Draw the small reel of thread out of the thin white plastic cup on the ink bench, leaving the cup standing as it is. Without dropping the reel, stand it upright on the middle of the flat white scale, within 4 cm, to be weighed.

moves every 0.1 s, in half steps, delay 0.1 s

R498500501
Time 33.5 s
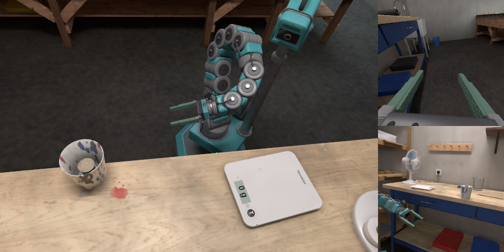C553 R497685399405529488493518598080e569638461

R498496501
R498484501e500484500
R497468499e502466499
R497454499e500456500
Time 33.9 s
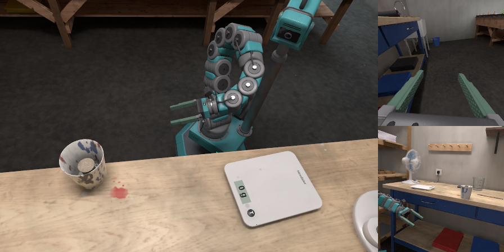C553 R497684399405529488493518598080e569637461

R498446501e498454504
R500450500e498456504
R500460500e500460500
R497462499e502462499
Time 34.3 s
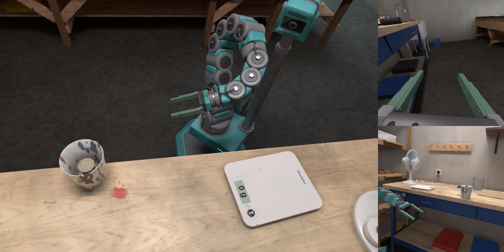C553 R497672399405529488493518598080e568627462

R497462499e502462499
R498462501e500462500
R500466500e501462497
R499478498e503466493
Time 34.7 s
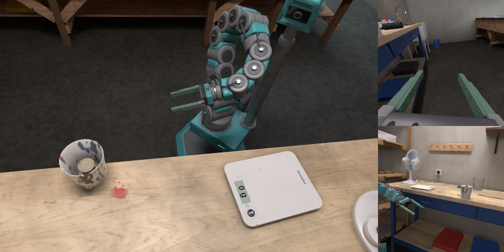C553 R497663399405529488493518598080e569618462

R497492499
hold
hold
hold
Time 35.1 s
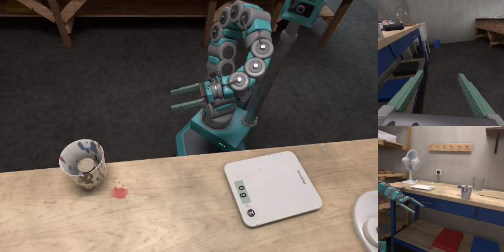C553 R497662399405529488493518598080e569614461

hold
R492492491502498499460
R484482474502494496460
R474468453504490495460
R463456436506484494500
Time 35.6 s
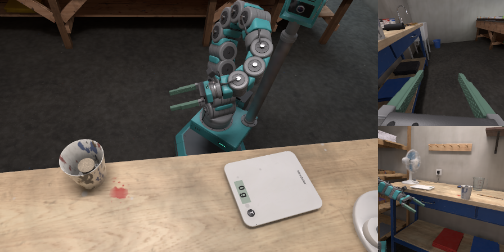C553 R495660396406530487492517598079e569613460

R456448428508480493468
R456444424508478493500
R455444422508480493500
R455444422506480494500
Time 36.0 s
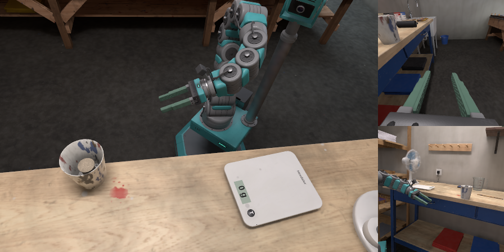C553 R487649381410537478481512597043e561607454

R455444422506478494500e431480472
R455442422506478494500e427484469
R455444422507480496500e434488461
R458444423507480496500
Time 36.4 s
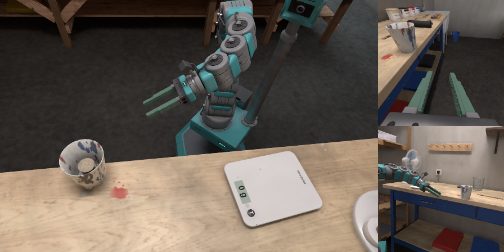C553 R478637364416544468468508594038e546602446

R458442423508480493500
R456444424509480495500
R458448427507482496500
R461452428505482497500
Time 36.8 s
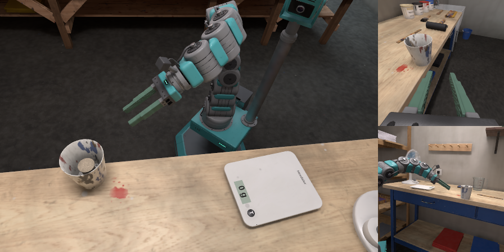C553 R468625347424551460455504589038e533600434

R464460433505484497500e488500426
R467468438505486497500e500500423
R470472443503486498500e496506420
R474480453502488499500e495512430
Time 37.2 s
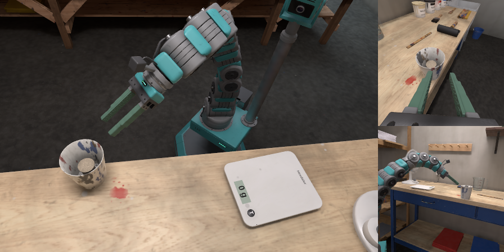C553 R460617333432557455445501584038e530599417

R479488461502492499500e496514439
R482492466502494499500e496514444
R481492469502492499500
R481494469502492499500e488530430
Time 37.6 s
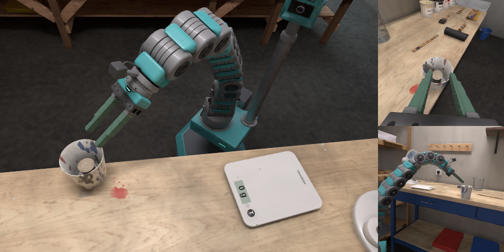C553 R455614323436560452440500580038e528602402

R484496474502494499500e484528439
R488496479500496500500e480520459
R491496485499496498500e473514474
R493498488502496499500e472512482
